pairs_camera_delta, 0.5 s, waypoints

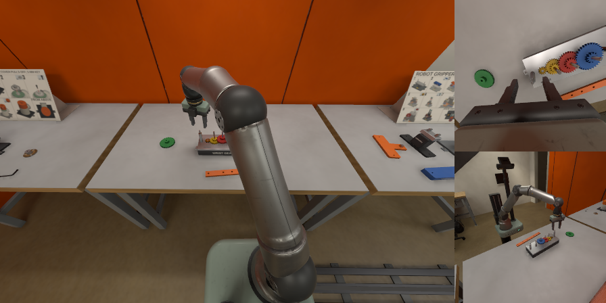R -136 -133 730, -1 62 79, 96 24 -17, 52. Camera 615, 0 -66 -75

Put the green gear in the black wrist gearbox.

position x=-133 y=+21 z=+45 rotation rx=+3.5 ry=-13.1 rz=-16.2
